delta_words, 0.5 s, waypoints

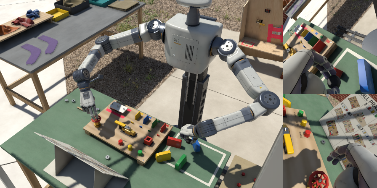R -291 1020 1035, 14 99 0, 20 -3 -98, 68, tips 15 5 124, 24 88 126, 6 88 126, -10 41 66, -21 40 59. L 222 1068 862, 0 100 0, 59 0 -81, 22, tips 15 -27 124, 24 -64 125, 7 -64 125, -10 -42 57, -22 -42 52. Base. Camera 2013, -2 65 76, 100 3 0

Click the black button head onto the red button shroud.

R right 1 up 1 near 1 open 1t500500500i500500500m500500500r500500501l499501498 L left 130 up 10 away 20 ccw 11 tipleft 1 close 15t501489497i499507499m500506498r499499499l500500499 B500500500
